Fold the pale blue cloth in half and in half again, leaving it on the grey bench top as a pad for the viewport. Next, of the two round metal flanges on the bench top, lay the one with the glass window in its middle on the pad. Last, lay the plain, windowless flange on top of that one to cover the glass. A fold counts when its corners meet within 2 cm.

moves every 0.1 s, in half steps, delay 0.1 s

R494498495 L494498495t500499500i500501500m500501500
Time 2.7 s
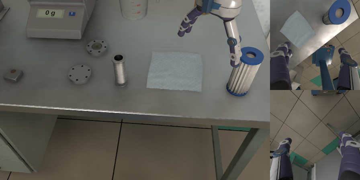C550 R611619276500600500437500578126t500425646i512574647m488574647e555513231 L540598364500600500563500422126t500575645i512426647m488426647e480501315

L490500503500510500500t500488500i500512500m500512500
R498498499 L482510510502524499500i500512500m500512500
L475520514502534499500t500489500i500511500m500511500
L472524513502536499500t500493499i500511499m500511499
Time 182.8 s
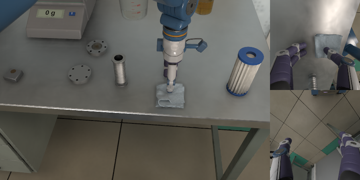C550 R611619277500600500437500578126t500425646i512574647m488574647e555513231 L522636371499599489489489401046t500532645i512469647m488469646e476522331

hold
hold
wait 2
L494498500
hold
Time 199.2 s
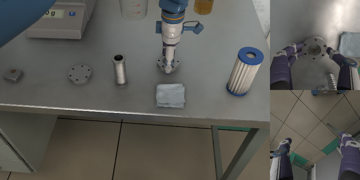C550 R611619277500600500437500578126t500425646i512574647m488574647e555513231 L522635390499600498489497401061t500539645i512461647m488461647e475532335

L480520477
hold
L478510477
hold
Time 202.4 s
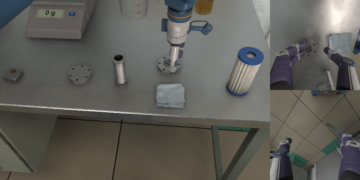C550 R611619277500600500437500578126t500425646i512574647m488574647e555513231 L526628382500600500475500403045t500531646i512469647m488469647e476521331

L507500448498522501500t500486496i500511497m500511497
L510498449500522500500t500495499i500503499m500504499
L511498453500522500500t500487497i500510498m500511498
L511498453500520500500t500501501i500500501m500500501
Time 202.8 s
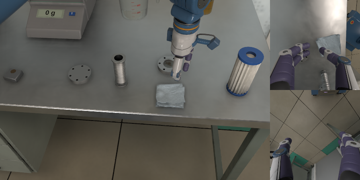C550 R611619277500600500437500578126t500425646i512574647m488574647e555513231 L528629372500600500460500408022t500519643i512480645m488480645e479516326

L506500458500516500500t500505502i500498501m500498501
L503502468500512500500
L500504479i500498501
L498504486
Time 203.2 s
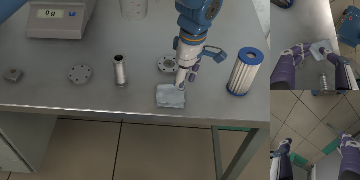C550 R611619277500600500437500578126t500425646i512574647m488574647e555513231 L531629363500600500449500414024t500521645i512480646m488480646e482514322

L497504490
L495506491
hold
hold
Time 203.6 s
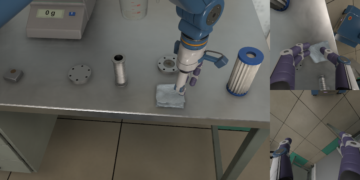C550 R611619277500600500437500578126t500425646i512574647m488574647e555513231 L531631361500600500448500414026t500522645i512479647m488480646e483514321

hold
hold
hold
L498496501
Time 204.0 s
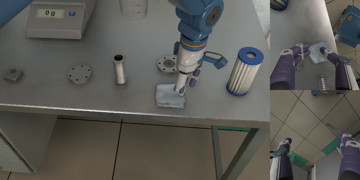C550 R611619277500600500437500578126t500425646i512574647m488574647e555513231 L531631361500600500448499414026t500522645i512479647m488480646e483514321

L498496501500502500500
hold
hold
L499512498496498501500
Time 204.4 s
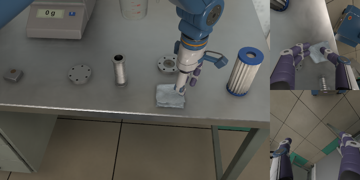C550 R611619277500600500437500578126t500425646i512574647m488574647e555513231 L531631362500600500448499415026t500522645i512479647m488480646e483514321

L501526498492498502500
L499528498
L498518499
L495512497
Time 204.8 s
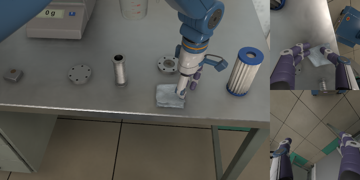C550 R611619277500600500437500578126t500425646i512574647m488574647e555513231 L532635362498600496448495415026t500522645i512479647m488480646e484519323

L494510495
L495506497
Lm500499501
hold
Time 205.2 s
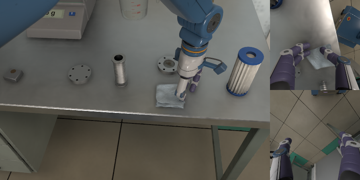C550 R611618276500600500437500578126t500425646i512574647m488574647e555513231 L532637362498600496448496415025t500522645i512479647m488480646e484521323

hold
L493504490t500514500i500488500m500485501
L489502485t500529499i500476500m500468500
L492488486t500534498i500477500m500464498
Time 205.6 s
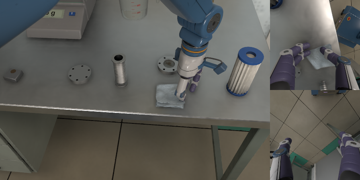C550 R611619277500600500437500578126t500425646i512574647m488574647e555513231 L531637361498600496448496415029t500524645i512477647m488478646e484521323

L495470491t500528497m500467497
L496452495t500506500m500485498
L495446497t500494502m500503501
L494458495t500491502m500510502
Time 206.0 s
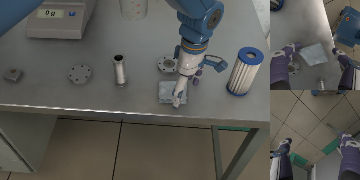C550 R611619277500600500437500578126t500425646i512574647m488574647e555513231 L531632360498600496448496415091t500557644i512455647m488443644e483515321

L497476497t500494501m500510502
hold
L498498499
hold
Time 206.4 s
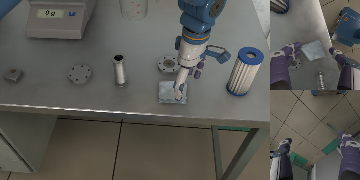C550 R611619277500600500437500578126t500425646i512574647m488574647e555513231 L531626360498600496448496414077t500548646i512454647m488452647e482511321

Lm500501500
L494496502t500503500i500496500m500497500
L486498536
L476500572502500499500t500503500
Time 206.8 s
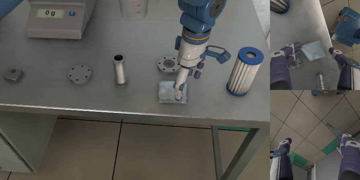C550 R611619277500600500437500578126t500425646i512574647m488574647e555513231 L531626360498600496448496415078t500548646i512454647m488453647e482512321

L467502592504500499500i500498500
L465500592
L462504583
L462510566502500501500
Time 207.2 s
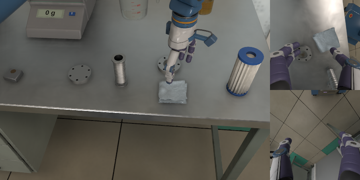C550 R611619277500600500437500578126t500425646i512574647m488574647e555513231 L526627378499600497448497415083t500551646i512450647m488451647e477519330

L469514543
L477518515501500502500
L482514495
hold
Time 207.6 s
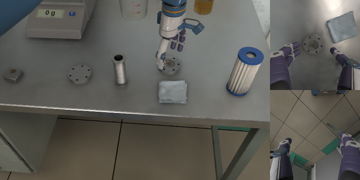C550 R611619277500600500437500578126t500425646i512574647m488574647e555513231 L522629390499600498448498415083t500551646i512450647m488451647e474528335

L484506482
hold
hold
hold
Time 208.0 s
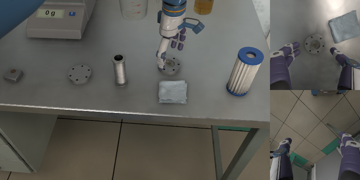C550 R611619277500600500437500578126t500425646i512574647m488574647e555513231 L523629391500600499448499415083t500551646i512450647m488451647e474528335

hold
L480530475495498506500
L479550473
L477554473495500504500
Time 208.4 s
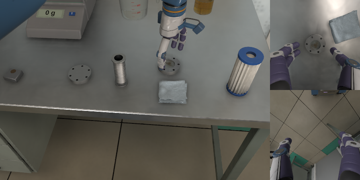C550 R611619277500600500437500578126t500425646i512574647m488574647e555513231 L523631391499600499448499414083t500551646i512450647m488451647e474529335

L478544475
L478530475
hold
hold
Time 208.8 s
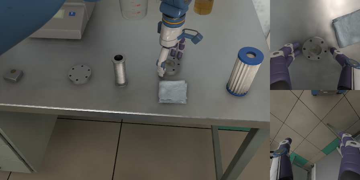C550 R611619277500600500437500578126t500425646i512574647m488574647e555513231 L523637391500600499448499414083t500551646i512450647m488451647e475535335

hold
Lt500493500i500506500m500506500
Lt500487500i500512500m500512500
Li500512500m500512500
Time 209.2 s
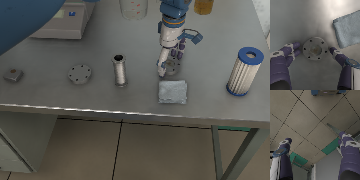C550 R611619277500600500437500578126t500425646i512574647m488574647e555513231 L523638391500600499448499414078t500548646i512453647m488453647e475535335

Li500512500m500512500
Lt500507500i500500499m500501500
Lt500494499i500508499m500509499
Lt500479496i500515497m500517497
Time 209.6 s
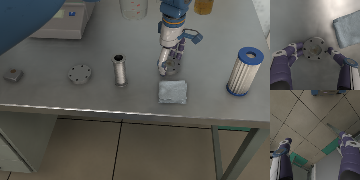C550 R611619277500600500437500578126t500425646i512574647m488574647e555513231 L523637391500600499448499414067t500544646i512461647m488460647e475535335

Lt500470493i500523495m500524495
hold
Lt500467492i500527494m500528494
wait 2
Lt500467491
hold
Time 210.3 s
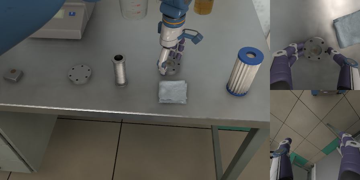C550 R611619277500600500437500578126t500425646i512574647m488574647e555513231 L523638391500600499448499414061t500541645i512464646m488463646e475535335

hold
hold
L474484470
L478456469497500503500
L486448454499500502500
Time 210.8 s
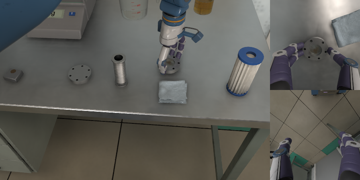C550 R611619277500600500437500578126t500425646i512574647m488574647e555513231 L523634391500600499448500415061t500541645i512464646m488463646e475533335

L490458432501498502500
L490476411
L491492402
L494502412498500501500
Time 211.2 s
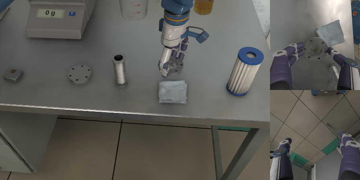C550 R611619277500600500437500578126t500425646i512574647m488574647e555513231 L522627377500600500449500414061t500541645i512464646m488463646e474517331

L498506425
L498522452
L496534480
L496530495
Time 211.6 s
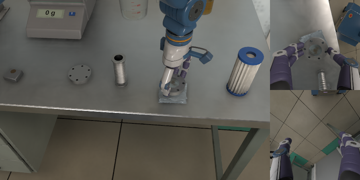C550 R611619277500600500437500578126t500425646i512574647m488574647e555513231 L523631364500600500448500414061t500541645i512464646m488463646e477511325

L496518499
L496512499
L495508497
hold
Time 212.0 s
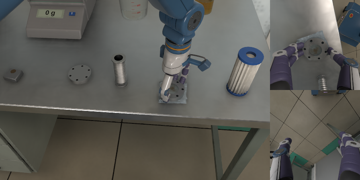C550 R611619277500600500437500578126t500425646i512574647m488574647e555513231 L523636364500600499449499414061t500541645i512464646m488463646e479515326

L495500497
hold
hold
hold
L493490498t500478496i500516498m500517497
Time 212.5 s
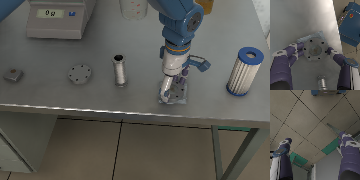C550 R611619277500600500437500578126t500425646i512574647m488574647e555513231 L523637364500600499449499414061t500541645i512464646m488463646e479515326

L484458501t500499501i500496501m500497501
L469424507t500514500i500482500m500483500
L443416513t500517500i500480500m500481500
L418432519t500516499i500483499m500484499
